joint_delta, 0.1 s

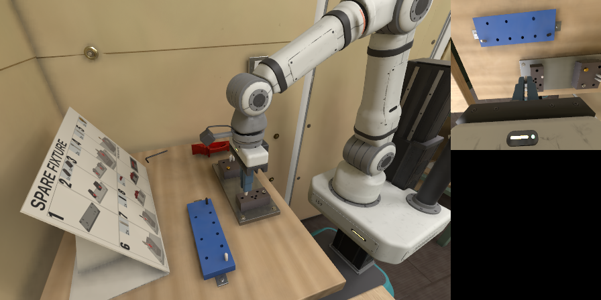R joints 3 8 109 0 62 5, 500 -24 119, 0 1 -100, -16 -99 -1, 5. Torso joints 399. Camera 722 318 473, -38 -76 -53, -89 46 -2

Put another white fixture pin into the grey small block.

R523465549495488474495
